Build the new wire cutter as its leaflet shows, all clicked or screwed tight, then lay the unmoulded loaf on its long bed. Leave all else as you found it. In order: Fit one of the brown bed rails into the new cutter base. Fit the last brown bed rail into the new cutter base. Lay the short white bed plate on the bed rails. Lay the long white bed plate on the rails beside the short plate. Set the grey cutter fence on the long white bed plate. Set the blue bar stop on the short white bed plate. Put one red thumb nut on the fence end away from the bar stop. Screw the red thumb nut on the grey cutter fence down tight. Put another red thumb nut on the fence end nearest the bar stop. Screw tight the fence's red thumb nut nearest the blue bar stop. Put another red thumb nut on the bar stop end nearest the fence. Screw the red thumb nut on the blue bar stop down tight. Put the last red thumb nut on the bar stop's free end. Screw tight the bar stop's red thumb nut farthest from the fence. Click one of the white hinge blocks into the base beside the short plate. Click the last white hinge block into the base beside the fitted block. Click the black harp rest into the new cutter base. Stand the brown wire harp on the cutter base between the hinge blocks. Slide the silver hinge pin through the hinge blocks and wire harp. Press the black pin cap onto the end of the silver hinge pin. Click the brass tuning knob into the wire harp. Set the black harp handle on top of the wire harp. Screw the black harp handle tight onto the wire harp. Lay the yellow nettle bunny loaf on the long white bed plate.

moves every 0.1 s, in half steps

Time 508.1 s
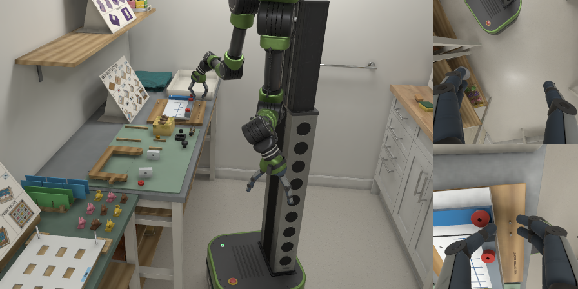C528 R472721828500600501600500498034t500476645i512526647m488526646e517655746 L548699539499600506589504454126t500575645i512426647m488426647e554659625

Rt500494501
R491498500500498500500t500494501
R480500499500494500500
R471500503500490500500t500496501
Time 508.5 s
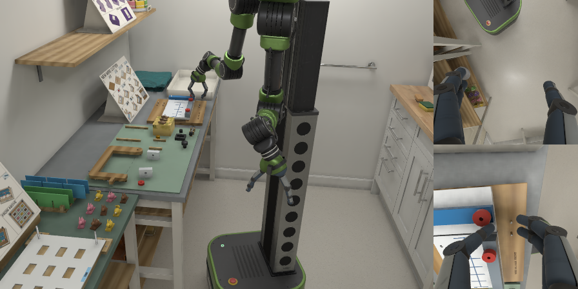C528 R471721828500600500600500500037t500472645i512526647m488526646e517654747 L548699539499600506589504454126t500575645i512426647m488426647e554659625

R468498510500490500500
R471498521500488500500
R477498531500488500500
R487498538500488500500
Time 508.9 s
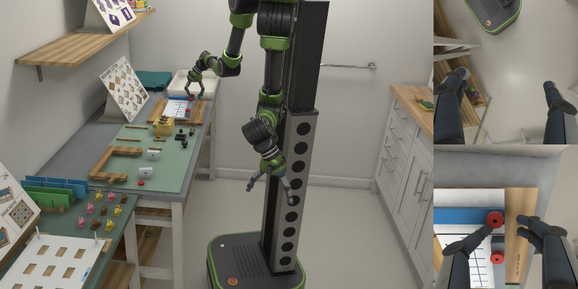C528 R466721830500600500600500507040t500469646i512526647m488526646e514652752 L548699539499600506589504454126t500575645i512426647m488426647e554659625

R496498538500488500500t500501500
R507498538500490500500
R517496536502488501500t500504500
R526496529502488501500t500504499
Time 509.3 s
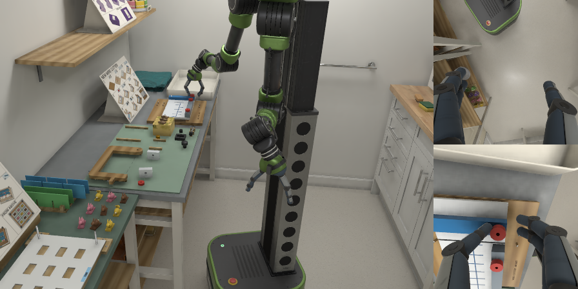C528 R466721837500600500599500514041t500468647i512526647m488526646e512648759 L548699539499600506589504454126t500575645i512426647m488426647e554659625

R534496518500488500500t500505499
R538498504500488500500t500506499
R538498488500488500500t500507499
R533498476500488500500t500507499
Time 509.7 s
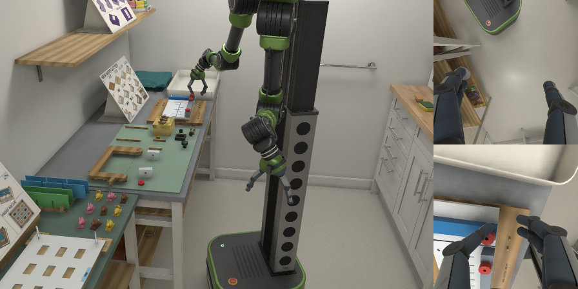C528 R471721839500600501598500520038t500471646i512526647m488526646e513647761 L548699539499600506589503454126t500575645i512426647m488426647e554659625

R525500465498486499500t500505499
R514500460498486499500t500501499
R501500460501486498500
R489500465501486498500t500497500
